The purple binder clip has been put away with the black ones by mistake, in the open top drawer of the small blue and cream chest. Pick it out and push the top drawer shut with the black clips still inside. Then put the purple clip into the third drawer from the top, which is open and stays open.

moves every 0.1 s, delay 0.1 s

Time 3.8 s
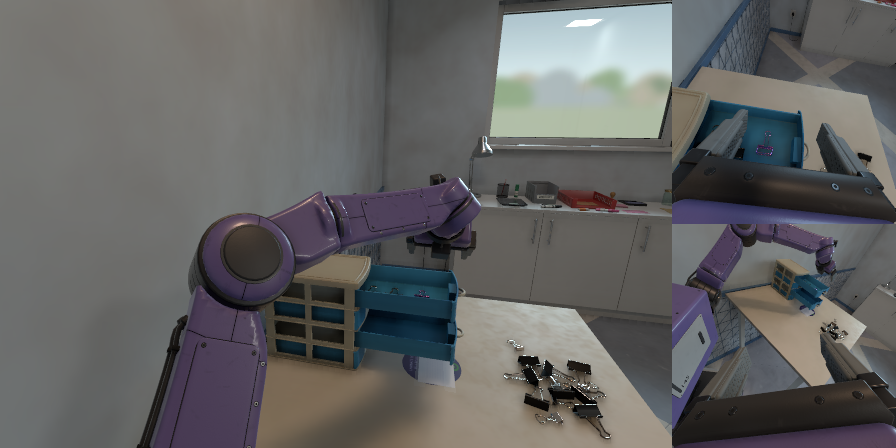C516 R573540244464542583574458553094e587565130 L551565425517563576597503475094e474536333

L484511487482502503500e492512511
L486509488484503503500e493511509
L489507489487503502500e495509508
L492506491490502501500e496508506
L494505493492502501500e497506505
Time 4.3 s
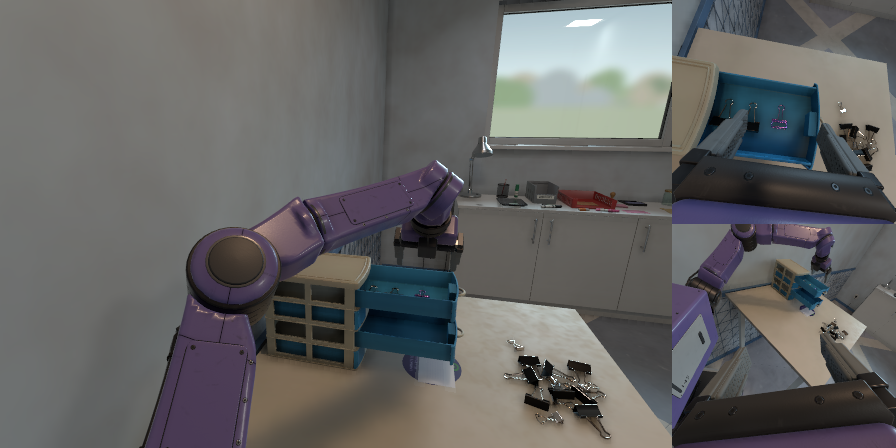C516 R573540244464542583574458553094e587565130 L544570419515581556596501472094e470542338

L496502496
L498501498
L499500499499500500500
hold
hold
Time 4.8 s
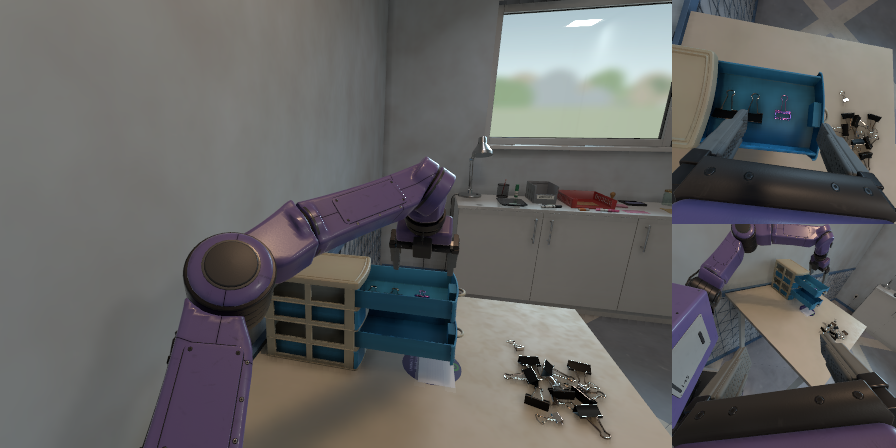C516 R573540244464542583574458553094e587565130 L543571417516585551596500471094e469543339

L500500500500500500460
L500500500500500500460
L500500500500500500460
L500500500500500500488
L501502501
L503512507500499500500
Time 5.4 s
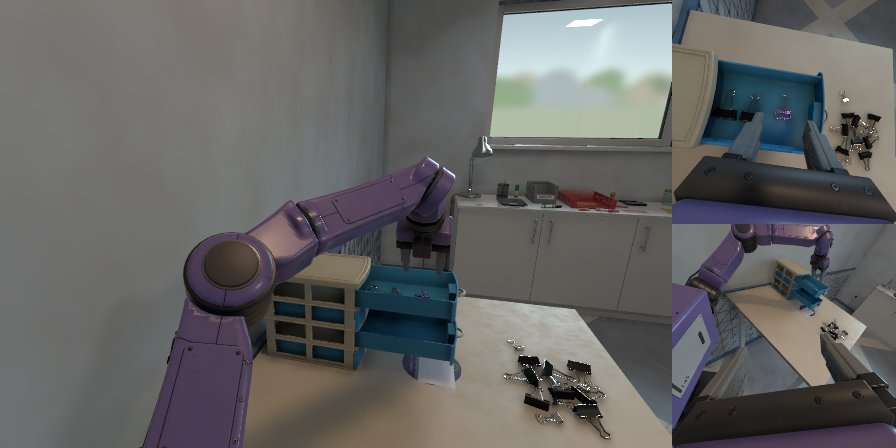C516 R573540244464542583574458553094e587565130 L543571417516585551596500471052e469543339

L505523513500498500500
L506532517500497500500
L506535517500497500500
L505532512
L503526508
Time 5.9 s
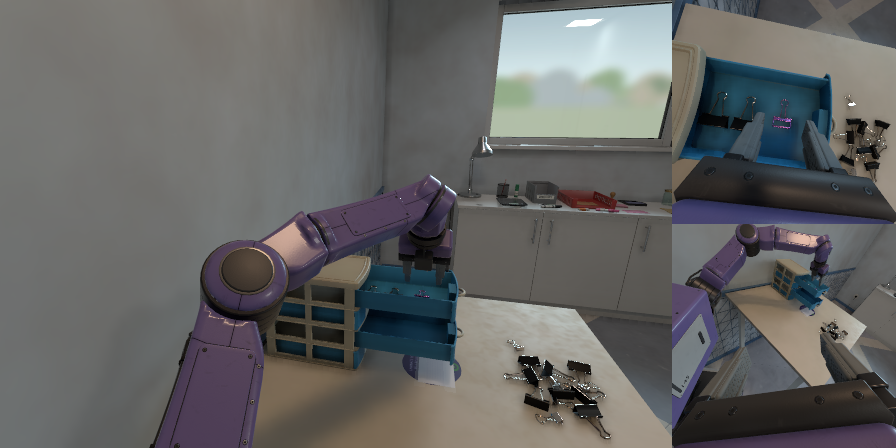C516 R573540244464542583574458553094e587565130 L544580422514585551596500474052e473546341

L501521504
L501518503
L500512501
L500506501
hold
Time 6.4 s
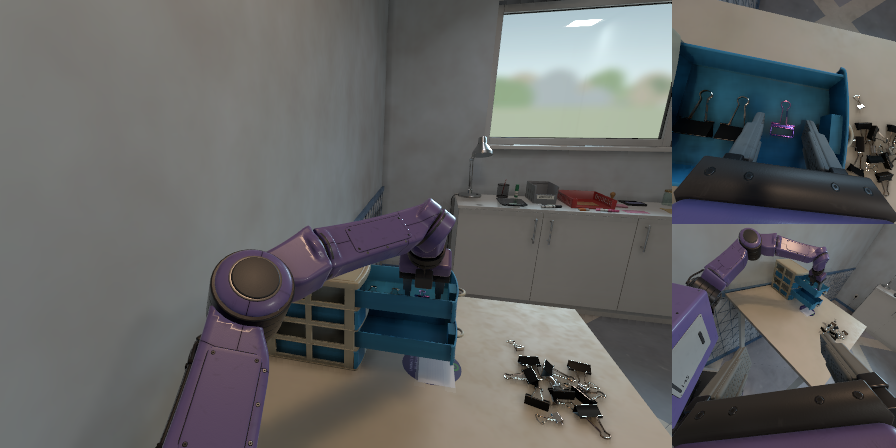C516 R573540244464542583574458553094e587565130 L545590425514585551597500474052e473550344

L500500500500500500460
L500500500500500500460
L500500500500500500466
hold
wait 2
L500484500
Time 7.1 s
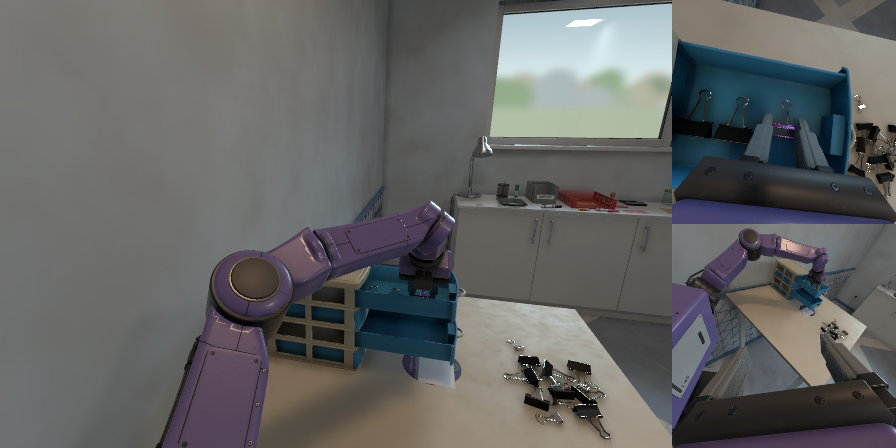C516 R573540244464542583574458553094e587565130 L545590425514585551597500474031e473550344

L502469499
L510455497501500499500
L521454495
L538467492502501498500
L553484489503501498500
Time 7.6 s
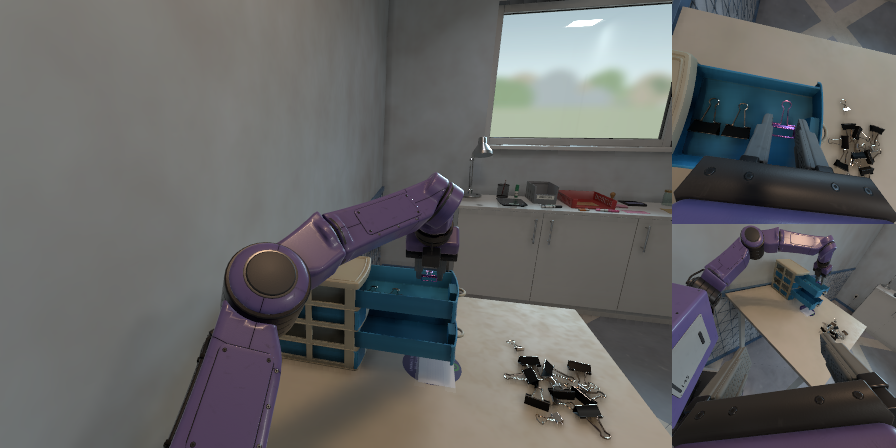C516 R573540244464542583574458553094e587565131 L551575424515584552597499474031e482546341

L562497487504501497500
L563504486504501497500
L551517489502501499500
L536531493499500501500
L519538497497499502500
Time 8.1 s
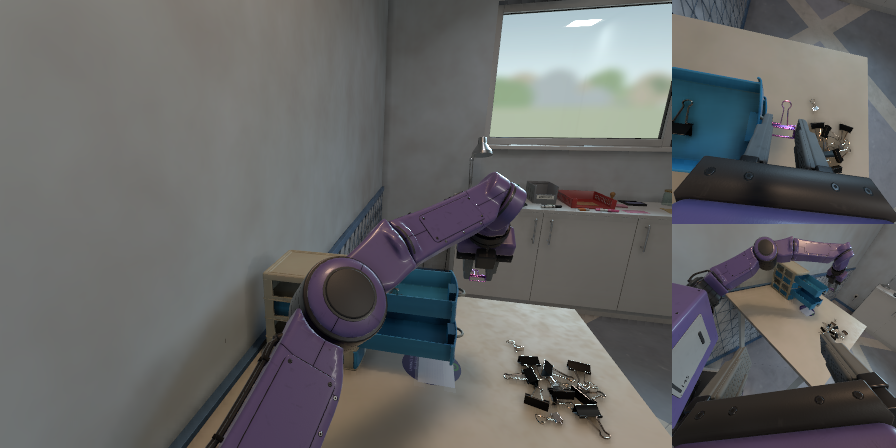C516 R573540244464542583574458553094e586565131 L574579419517582554596498473031e501551337

L507536500496499503500
L501524500
hold
hold
hold
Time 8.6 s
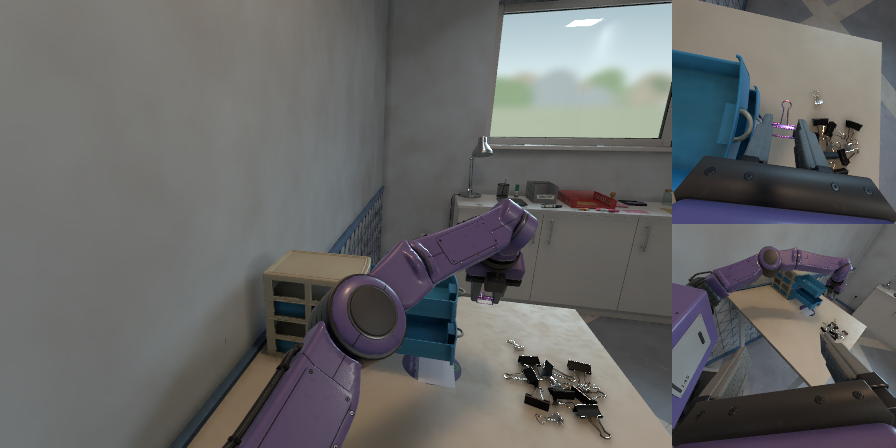C516 R573540244464542583574458553094e587565130 L576588418514585552597500474031e504555338

hold
L491501503
L481501506
L467500509
L456500511
L449500513
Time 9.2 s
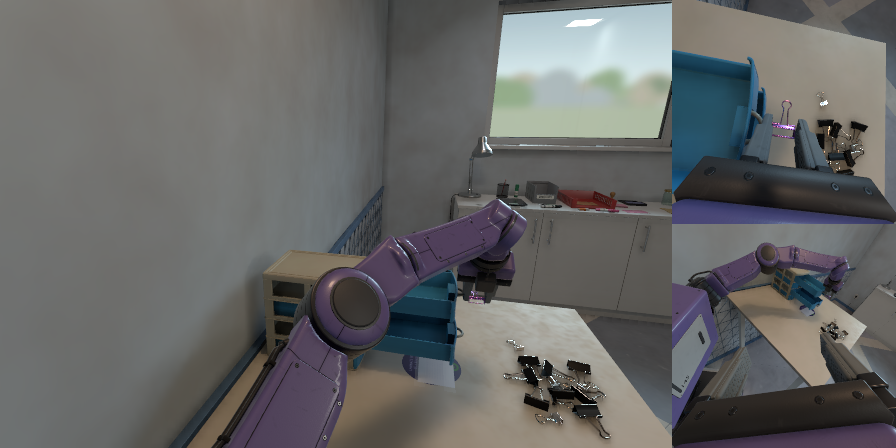C516 R573540244464542583574458553094e587565130 L571589420514584552597500474031e498553340

L447500513
L446501513
L446501513
L446501514e457501503
L447500513
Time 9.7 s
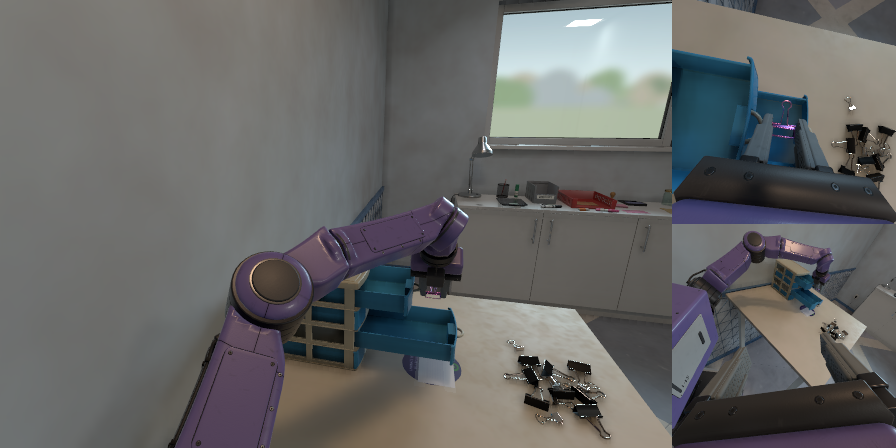C516 R573540244463542583574458553094e587565130 L546589426514584552597500474031e473551344

L454500512
L461500510
L470500508
L478500506
L486500503
